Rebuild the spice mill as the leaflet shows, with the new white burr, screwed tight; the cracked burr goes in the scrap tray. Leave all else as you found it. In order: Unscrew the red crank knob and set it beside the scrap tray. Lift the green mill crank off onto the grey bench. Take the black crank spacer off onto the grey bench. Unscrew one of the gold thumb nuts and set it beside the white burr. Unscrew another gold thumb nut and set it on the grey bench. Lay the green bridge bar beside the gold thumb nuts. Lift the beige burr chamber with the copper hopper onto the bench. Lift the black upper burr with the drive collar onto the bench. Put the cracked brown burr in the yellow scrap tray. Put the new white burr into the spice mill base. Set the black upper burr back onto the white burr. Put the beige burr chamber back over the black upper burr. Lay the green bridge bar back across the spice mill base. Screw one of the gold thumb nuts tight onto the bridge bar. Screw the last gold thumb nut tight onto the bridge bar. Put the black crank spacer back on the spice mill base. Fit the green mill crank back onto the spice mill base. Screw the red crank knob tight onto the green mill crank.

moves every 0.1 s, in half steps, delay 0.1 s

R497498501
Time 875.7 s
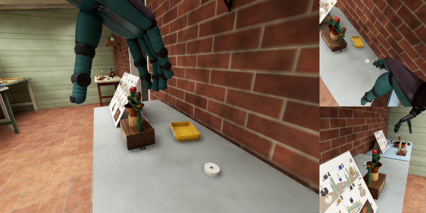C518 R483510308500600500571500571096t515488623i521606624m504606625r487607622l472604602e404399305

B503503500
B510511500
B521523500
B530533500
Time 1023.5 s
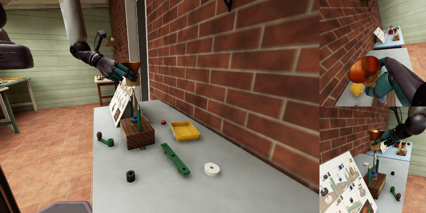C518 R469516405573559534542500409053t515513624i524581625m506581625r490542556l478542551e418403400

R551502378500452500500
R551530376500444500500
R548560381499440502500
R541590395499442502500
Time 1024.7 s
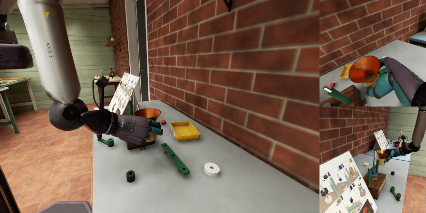C518 R487558364520559578597500475053t515513624i524581625m506580625r490542556l478542551e429445351

R510610476498478499500
R504584489498488499500
R502560494t500518497i499491499m500491498r500501500
R501534498t500507500i500497500m500497500
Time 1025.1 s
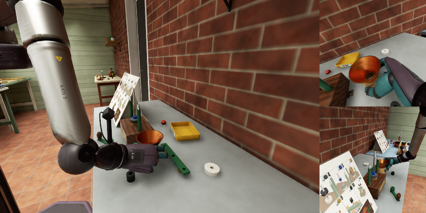C518 R488576359509559580599500489053t515513624i524581625m506580625r490542556l478542551e429469349

Rt500499500i500501500m500501500r500499500
R498506499t501497500i500503500m500503500r500499500
Rt500496500i500505500m500505500
Rt500489500i500512500m500512500r500499502l500500502
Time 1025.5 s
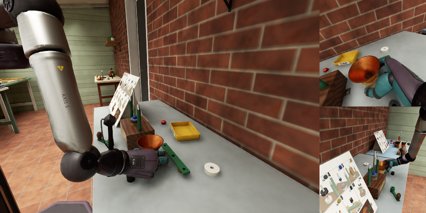C518 R488579359509560580599500489058t515510624i524583625m506583625r490542556l478542551e428474349

R497498501i500509500m500509500r500499506l500498505
Rt501494500l500499503
Rl501498505
R497496491r500500502l501499504
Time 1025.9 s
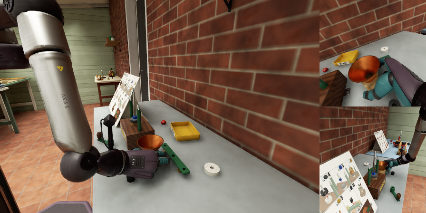C518 R488580359510560580599499489077t515501624i524593626m506592625r490541562l478540555e428474349

R493490469r500500502l501499503
R490482445r500500502l500500502
R489472427r500500502l500500501
R488458423r500500502
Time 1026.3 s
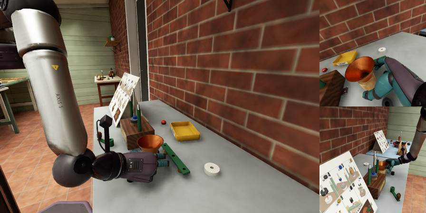C518 R488578354510560580599499488077t515501624i524593626m506592625r490541564l479539559e427474347

R488440425
R491426436
R492424451
R495436469
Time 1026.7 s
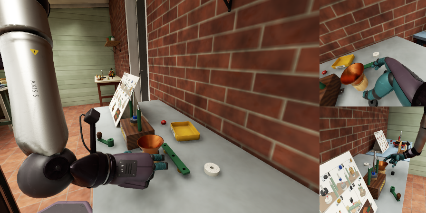C518 R486568341510560579599499488077t515501624i524593626m506592625r490540566l479539559e425469342

R497460484
hold
hold
R498498499
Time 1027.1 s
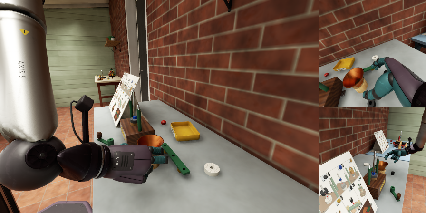C518 R486562338510560580599500488077t515501624i524593626m506592625r490540566l479539559e425463341

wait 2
Rt500499500i499501500m500496499
Rt500495500i497506500m499478493
Rt500491499i494510499m499461476
Rt500489499i493511498m500458456
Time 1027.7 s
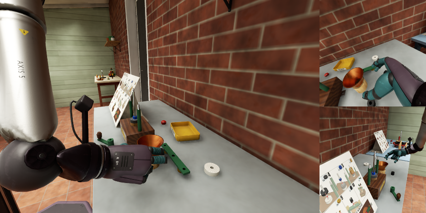C518 R486562338510560580599499489075t515498624i522597626m506579621r490540566l479539559e425463341

Rt500491499m500473462
Rm500490478
Ri499501500m501498493
Ri499500500m501500494
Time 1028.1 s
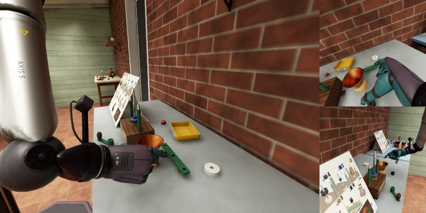C518 R486562338510560580599499489072t515488623i516606624m505543580r490540566l479539559e425463341

hold
hold
hold
hold
R485488529494510500500t500502501i500498501
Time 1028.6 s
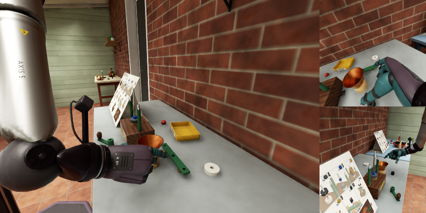C518 R486562338510560580599499489072t515488623i515605624m506544574r490540566l479539559e425463341

R471478560487520502500t500505502i500494502e513404527
R456466593477532505500t500506501i500495501
R447464616472538508500t500504501i500496501
R440462626470540509500t500503500i500498500
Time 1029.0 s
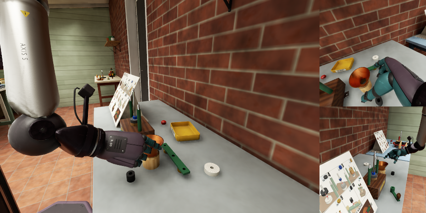C518 R482559347519566573597499476064t516493624i515600625m506544574r490540566l479539559e427451345

R434462630471542514500t500507501i500494501m500500499
R432464630470542516500t500505500i500495500m499500500e515398626
R432464630471542518500t500504500i500496500e514412655
R435466628471542518500t500503499i500497499e509424681
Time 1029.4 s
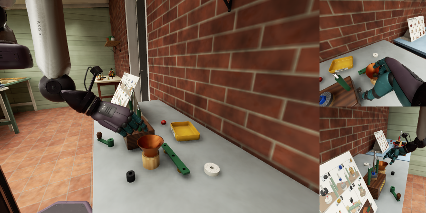C518 R473553368529579554588499453055t516499625i515594626m506544574r490540566l479539559e429430360

R439466628473542521500t500509500i500496500e492430699
R444466625474542521500t500504500i500496500m501500500e472436711
R451472623477540520500t500505500i500495500
R476498610483532516500t500503500i500495500
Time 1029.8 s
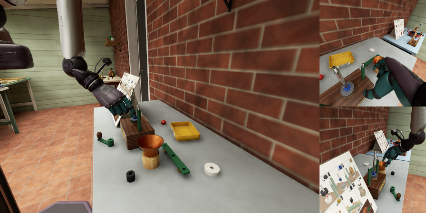C518 R463548388530589534575500433047t516505625i515590626m506544574r490540566l479539559e429417391

R507530590491520510500t500501500i500499500
R532550566496510505500t500508500i500492500m500500499r500500499l500500499
R540554546t500502500i500497500m499500500r499500500l500499500
R529538528t500510500i501489500m500500498r500500499l500500499
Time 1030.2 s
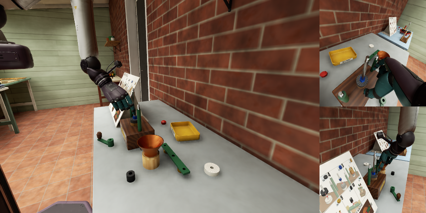C518 R464552403528593525566500425039t516510625i515584626m506544574r490540565l479539559e424418416

Rt500498500i500503500m500500501r500500501l500500501
Rt499497500
Rm500500501
hold
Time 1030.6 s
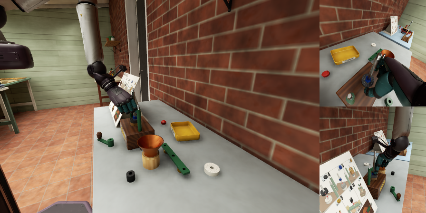C518 R467556406528593525566500425039t515510625i515584626m506544574r490540566l478539560e426422419

Rt500499500
hold
hold
R501498498
R501498496
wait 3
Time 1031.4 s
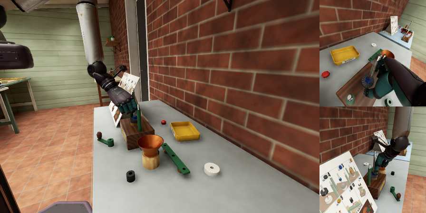C518 R467556405528593525566500425042t515508625i515585626m506544574r490540566l478539560e426422419

hold
R499514502
R503528505
R505538506
R505536506t500505500i500494500
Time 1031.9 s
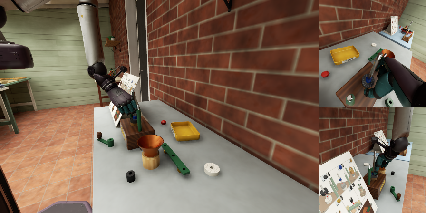C518 R467558405528593525566500425042t515508625i515585626m506544574r490540566l478539560e426424420

R501526503t500511500i500488500
Rt500511500
Rt500510500i500488500
Rt500505500i500494500
